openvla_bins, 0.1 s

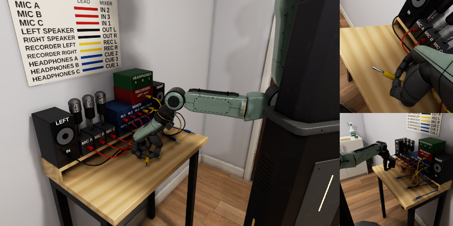R -83 176 833, 9 93 35, -99 3 17, 0, tips 22 46 128, 25 65 130, 8 53 77, -14 51 67. Base. Camera 539, 2 -92 -39

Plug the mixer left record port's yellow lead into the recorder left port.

129 116 128 122 153 133 1 128 128 128 128 128 128 128 128 128 128 128 128 128 128 128
